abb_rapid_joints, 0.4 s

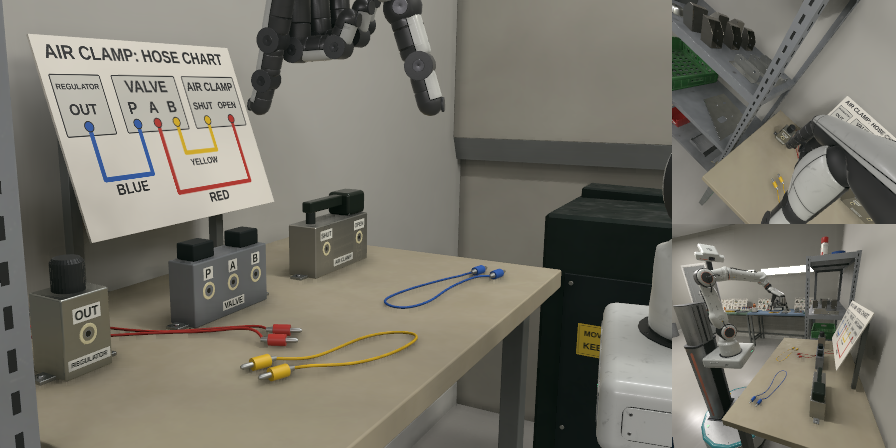R joints -51 -15 110 -53 75 39, 416 302 333, 0 0 -100, 100 0 0, 97, tips 21 -16 175, 22 143 178, 9 62 105, -14 57 94, -30 55 85. Torso joints 497. Base. Camera 190 891 338, 35 -92 -19, -93 -36 0
MoveAbsJ [-51.4,-15.3,110.0,-52.6,75.2,39.1], vmax, fine, tool0;
g_MoveTo 97.0;
Set_thumb [21.4,-15.8,175.2];
Set_index [21.7,143.2,177.9];
Set_middle [8.6,61.9,105.3];
Set_ring [-13.7,56.9,93.7];
Set_little [-30.5,55.3,84.9];
Set_torso [496.9];
Set_base [0.0,0.0,0.0];

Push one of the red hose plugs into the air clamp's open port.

MoveAbsJ [-50.2,-15.5,110.3,-52.1,74.6,38.2], vmax, fine, tool0;
g_MoveTo 92.0;
Set_thumb [21.4,-11.8,176.2];
Set_index [21.7,141.2,177.9];
Set_middle [8.6,61.9,105.2];
Set_little [-30.3,55.3,84.7];
Set_base [0.2,0.4,0.0];
